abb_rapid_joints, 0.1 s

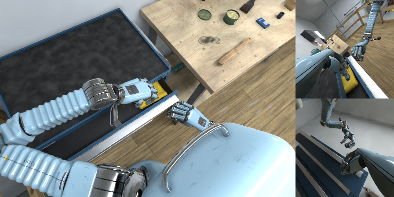R joints 30 55 -73 101 -160 -36 -158, 364 13 892, 20 67 -71, 17 69 70, 5, tips 17 78 126, 25 100 127, 6 100 127, -12 101 122, -28 104 106. L joints 4 81 0 144 81 -54 5, 345 161 1033, -4 6 -100, -63 77 7, 25, tips 16 -68 126, 24 -110 127, 7 -110 127, -11 -111 123, -28 -113 106. Torso joints 439. Camera 65 152 1709, 41 -1 -91, 17 -98 9
T_ROB_R: MoveAbsJ [30.4,55.5,-73.4,100.5,-159.8,-36.2,-158.4], vmax, fine, tool0;
T_ROB_R: g_MoveTo 5.4;
T_ROB_R: Set_thumb [16.5,78.1,126.3];
T_ROB_R: Set_index [24.8,99.8,127.2];
T_ROB_R: Set_middle [6.4,100.3,127.1];
T_ROB_R: Set_ring [-11.6,100.5,122.1];
T_ROB_R: Set_little [-27.7,104.0,106.3];
T_ROB_L: MoveAbsJ [3.7,81.2,0.4,143.9,81.4,-53.7,4.8], vmax, fine, tool0;
T_ROB_L: g_MoveTo 25.2;
T_ROB_L: Set_thumb [16.4,-68.0,126.3];
T_ROB_L: Set_index [24.4,-109.5,127.3];
T_ROB_L: Set_middle [6.7,-109.9,127.5];
T_ROB_L: Set_ring [-11.3,-110.9,122.9];
T_ROB_L: Set_little [-27.8,-113.4,105.9];
Set_torso [439.2];

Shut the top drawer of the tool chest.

T_ROB_R: MoveAbsJ [34.3,50.2,-73.6,96.2,-159.4,-33.7,-156.6], vmax, fine, tool0;
T_ROB_R: g_MoveTo 5.0;
T_ROB_R: Set_thumb [16.6,78.2,126.2];
T_ROB_R: Set_index [24.8,100.0,127.2];
T_ROB_R: Set_middle [6.4,100.6,127.1];
T_ROB_R: Set_ring [-12.1,102.6,123.0];
T_ROB_R: Set_little [-27.6,104.0,106.2];
T_ROB_L: MoveAbsJ [3.8,81.2,0.2,143.8,81.5,-53.6,4.6], vmax, fine, tool0;
T_ROB_L: Set_thumb [16.4,-67.9,126.4];
T_ROB_L: Set_index [24.4,-109.4,127.2];
T_ROB_L: Set_middle [6.7,-109.8,127.4];
T_ROB_L: Set_ring [-11.3,-110.8,122.9];
T_ROB_L: Set_little [-27.8,-113.3,105.9];
